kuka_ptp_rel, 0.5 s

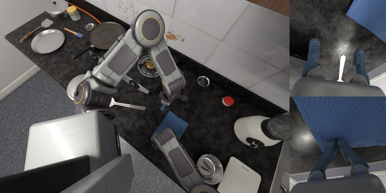R joints 89 -15 58 95 58 3 -21, 247 36 20, 0 0 -100, 64 -76 0, 0. L joints 125 29 27 118 40 -9 -50, 337 230 107, 0 0 -100, -58 -81 0, 71. Torso joints 570. Base. Camera 173 54 737, 8 35 -93, 97 -23 0

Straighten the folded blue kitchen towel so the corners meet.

R: PTP_REL {A1 -0.44, A2 -1.47, A3 0.24, A4 -0.21, A5 0.40, A6 0.28, A7 1.31}
